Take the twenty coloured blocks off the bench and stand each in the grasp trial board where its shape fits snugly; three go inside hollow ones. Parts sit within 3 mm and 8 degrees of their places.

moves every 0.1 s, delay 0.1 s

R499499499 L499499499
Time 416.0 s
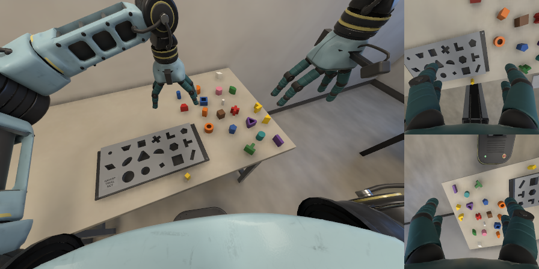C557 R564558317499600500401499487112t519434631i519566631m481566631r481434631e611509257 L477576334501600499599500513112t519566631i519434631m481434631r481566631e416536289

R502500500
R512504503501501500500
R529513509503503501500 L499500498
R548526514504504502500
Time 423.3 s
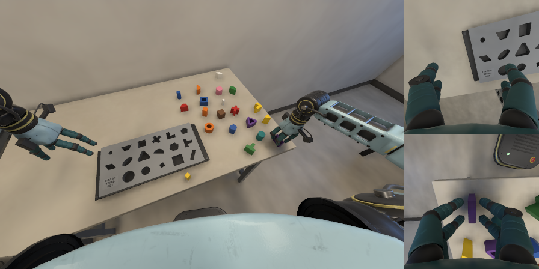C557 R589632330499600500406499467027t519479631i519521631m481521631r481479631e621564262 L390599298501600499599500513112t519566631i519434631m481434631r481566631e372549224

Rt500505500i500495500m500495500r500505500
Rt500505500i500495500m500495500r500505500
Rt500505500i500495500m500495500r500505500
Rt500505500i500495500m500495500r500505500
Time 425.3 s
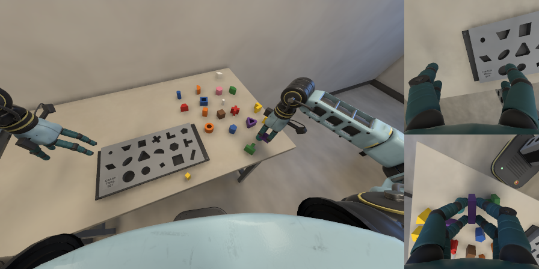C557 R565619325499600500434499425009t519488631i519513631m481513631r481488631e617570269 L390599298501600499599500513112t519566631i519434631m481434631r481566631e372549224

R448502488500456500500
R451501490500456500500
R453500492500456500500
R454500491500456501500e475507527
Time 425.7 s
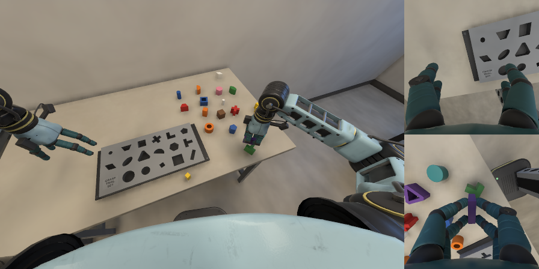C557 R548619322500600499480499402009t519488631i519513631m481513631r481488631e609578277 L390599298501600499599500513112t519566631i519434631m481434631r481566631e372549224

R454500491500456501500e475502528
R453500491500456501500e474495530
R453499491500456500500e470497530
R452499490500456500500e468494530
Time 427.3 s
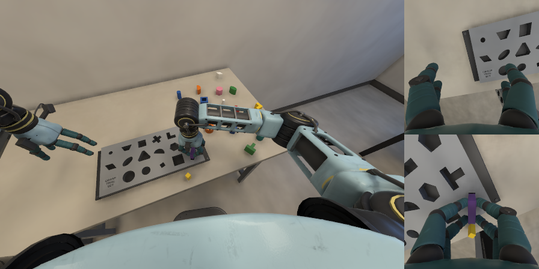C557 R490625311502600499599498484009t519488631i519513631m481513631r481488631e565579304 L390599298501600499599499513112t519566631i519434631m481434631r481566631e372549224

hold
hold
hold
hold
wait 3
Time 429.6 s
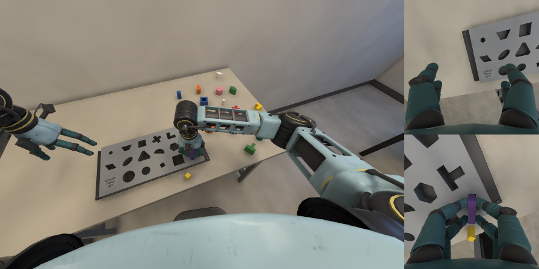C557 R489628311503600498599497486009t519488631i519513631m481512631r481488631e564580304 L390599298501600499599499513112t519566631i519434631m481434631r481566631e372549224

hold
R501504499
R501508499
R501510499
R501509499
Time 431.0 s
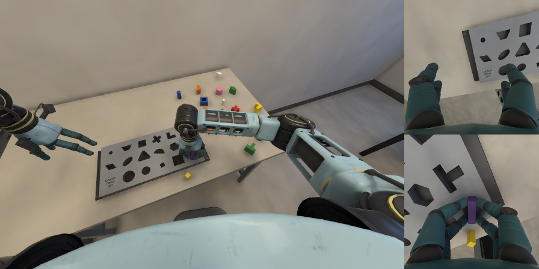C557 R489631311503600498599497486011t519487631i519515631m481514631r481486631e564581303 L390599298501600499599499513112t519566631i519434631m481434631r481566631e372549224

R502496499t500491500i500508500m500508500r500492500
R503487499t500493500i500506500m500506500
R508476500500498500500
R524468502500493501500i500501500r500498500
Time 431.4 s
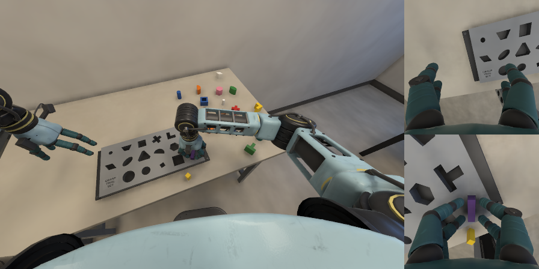C557 R490629311503600498599497486026t519479631i519521631m481521631r481479631e564580303 L390599298501600499599499513112t519566631i519434631m481434631r481566631e372549224

R542465504500486501500
R561474506500476502500
R573485508500467501500
R581494506500460501500
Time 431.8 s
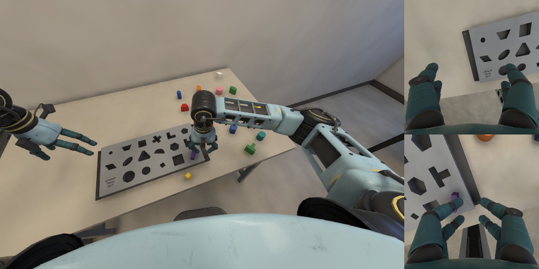C557 R504619313501600499600499504027t519478631i519522631m481521631r481478631e576576303 L390599298501600499599499513112t519566631i519434631m481434631r481566631e372549223

R585498504500456500500
R587501503500455499500
R586503504500457499500
R577507505499464499500
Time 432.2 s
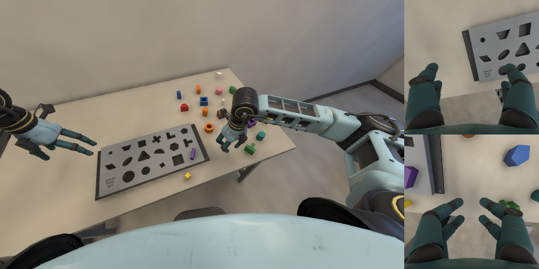C557 R531618315500600501586499551027t519478631i519522631m481521631r481478631e600569292 L390599298501600499599499513112t519566631i519434631m481434631r481566631e372549223

R565512506499472499500
R546517504500482499500
R530519503500490499500
R515516501
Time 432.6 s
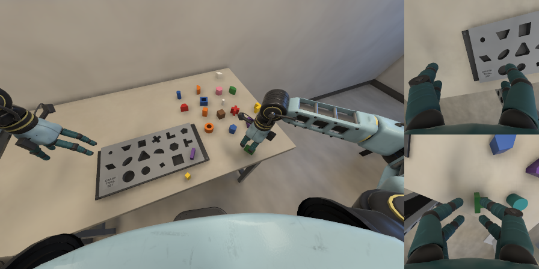C557 R551624317501600500566499575027t519478631i519522631m481521631r481478631e616562276 L390599298501600499599499513112t519566631i519434631m481434631r481566631e371549224

R507511501
hold
hold
hold
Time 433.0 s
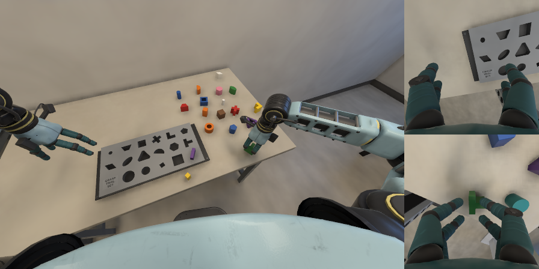C557 R553626318501600500565499576027t519478631i519522631m481521631r481478631e616562275 L390599298501600499599499513112t519566631i519434631m481434631r481566631e372549224

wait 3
R500500499
hold
hold
R500502500
R500505500
R500509500
R500512500
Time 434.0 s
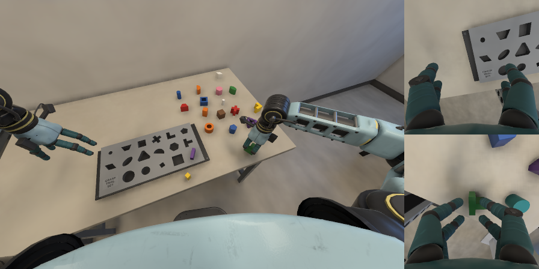C557 R553628318501600500565499576027t519478631i519522631m481521631r481478631e616563276 L390599298501600499599499513112t519566631i519434631m481434631r481566631e372549224

R500513501
R501511501
R501507500
hold
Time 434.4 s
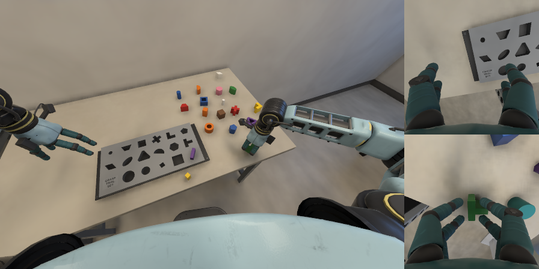C557 R553631318501600500565499576027t519478631i519522631m481521631r481478631e615564276 L390599298501600499599499513112t519566631i519434631m481434631r481566631e372549224

hold
hold
Rt500504500i500495500m500495500r500505500
hold
Rt500504500i500495500
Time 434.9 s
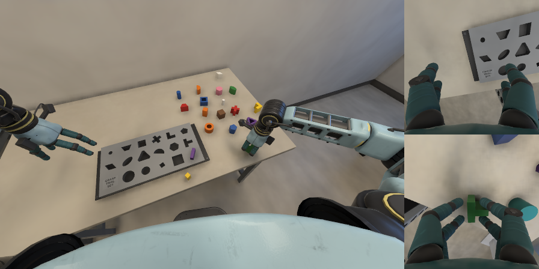C557 R553632318501600500565499576026t519479631i519521631m481521631r481479631e615564276 L390599298501600499599499513112t519566631i519434631m481434631r481566631e372549224

Rt500504500i500495500m500495500r500505500
Rt500504500i500495500m500495500r500505500
Rt500504500i500495500
Rt500504500i500495500m500495500r500505500
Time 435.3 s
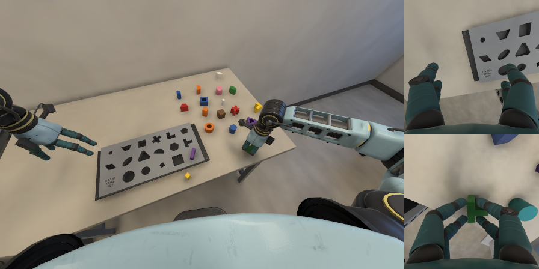C557 R553632318501600500565499576015t519484631i519515631m481515631r481485631e615564276 L390599298501600499599499513112t519566631i519434631m481434631r481566631e372549224

Rt500499500i500499500m500499500r500501500
Rt500503498i500494497m500493497r500507497
Rt500507496i500488494m500488494r500512494
Rt500511496i500484493m500484493r500516493
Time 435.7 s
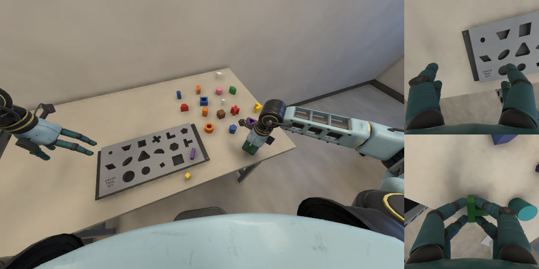C557 R553632318501600500565499576011t519486630i519512631m481513631r481487631e615564276 L390599298501600499599499513112t519566631i519434631m481434631r481566631e372549224

R500499500
R500497500t500509497i500486494
R499489499
R496479499
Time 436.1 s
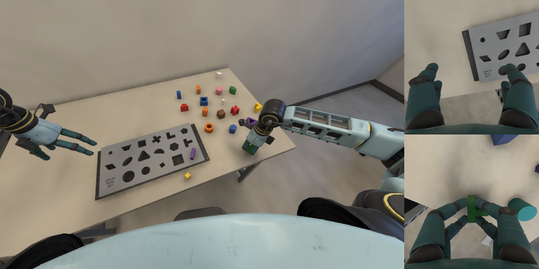C557 R553632319501600500565499576009t519487630i519512631m481512631r481487631e615564276 L390599298501600499599499513112t519566631i519434631m481434631r481566631e372549224

R484469500500502500500
R469464502500504500500
R450470506500508500500
R435480509500512500500
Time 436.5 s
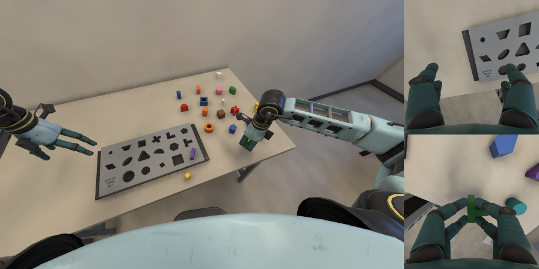C557 R546622319501600500567499574009t519487630i519512631m481512631r481487631e613564279 L390598298500600499599500513112t519566631i519434631m481434631r481566631e371549224

R425491509500515500500
R421497508500517500500
R421499506501519500500
R421497505501519501500
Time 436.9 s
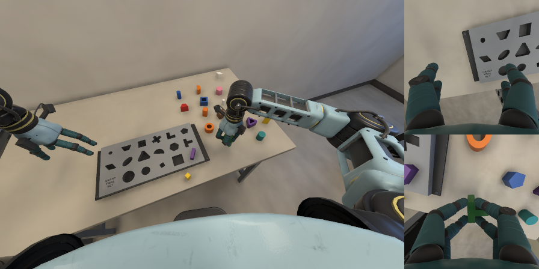C557 R522619322502600499579499562009t519487630i519512631m481512631r481487631e597570295 L390599298500600499599500513112t519566631i519434631m481434631r481566631e372549223

R422497506501519501500
R423497507501517501500
R430503506501514501500
R440509505501511501500
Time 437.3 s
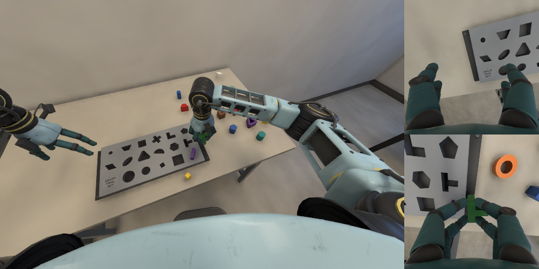C557 R497618325502600499590499544009t519487630i519512631m481512631r481487631e573573305 L390599298501600499599500513112t519566631i519434631m481434631r481566631e372549223

R457514503502507501500
R473517502502504501500
R486515501
R495511500501501501500
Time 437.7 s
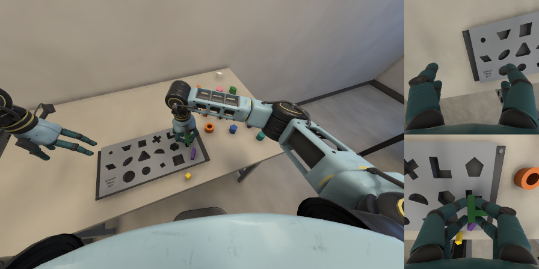C557 R482623326502600500593498536009t519487630i519512631m481512631r481487631e555574306 L390599298501600499599499513112t519566631i519434631m481434631r481566631e372549223

R499506500
hold
hold
hold
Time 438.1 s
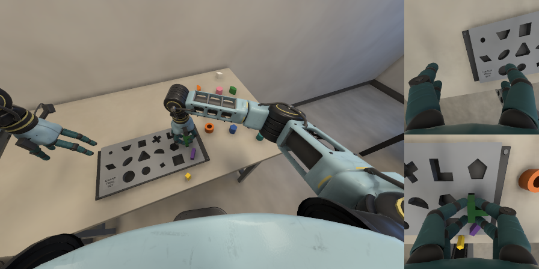C557 R481625326502600500593499536009t519487630i519512631m481512631r481487631e555574306 L390599298501600499599499513112t519566631i519434631m481434631r481566631e372549223

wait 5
R502499499
hold
hold
hold
R501501499500501500500
R500503500
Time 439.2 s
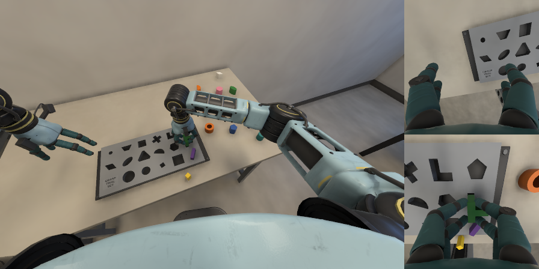C557 R481625326501600500593499535009t519487630i519512631m481512631r481487631e555574306 L390599298501600499599499513112t519566631i519434631m481434631r481566631e372549223

R500506500499501500500
R500507500
R501506499500501500500
hold
